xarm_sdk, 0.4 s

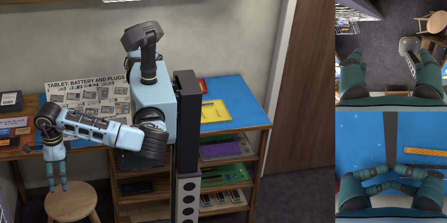R -61 -685 857, 0 -6 -100, 100 9 0, 9, tips 19 -12 109, 19 13 109, -19 6 107, -19 -5 107. L 387 408 1290, 0 0 -100, 0 -100 0, 112, tips 19 66 131, 19 -66 131, -19 -66 131, -19 66 131. Base. Camera 207 1409 2227, -13 -80 -59, -99 16 1
right.set_servo_cartesian([-60.8, -685.5, 857.2, -180.0, 3.2, 95.0])
right.set_gripper_position(70)
right.move_thumb(18.6, -12.1, 109.3)
right.move_index(18.6, 13.3, 108.9)
right.move_middle(-18.6, 6.2, 107.1)
right.move_ring(-18.6, -5.0, 107.5)
left.set_servo_cartesian([386.8, 408.2, 1289.9, -180.0, 0.1, 0.0])
left.set_gripper_position(850)
left.move_thumb(18.6, 66.1, 131.1)
left.move_index(18.6, -66.1, 131.0)
left.move_middle(-18.6, -66.1, 131.0)
left.move_ring(-18.6, 66.1, 131.0)
base.move(0.0, 0.0, 0.0)

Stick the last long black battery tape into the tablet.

right.set_servo_cartesian([-60.8, -682.5, 860.4, -180.0, 3.2, 94.9])
right.set_gripper_position(0)
right.move_thumb(18.6, -5.8, 104.8)
right.move_index(18.6, 3.8, 102.7)
right.move_middle(-18.6, 0.3, 103.1)
right.move_ring(-18.6, 0.7, 103.0)
left.set_servo_cartesian([386.6, 408.1, 1289.9, -180.0, 0.1, 0.0])
base.move(0.1, -0.1, 0.0)
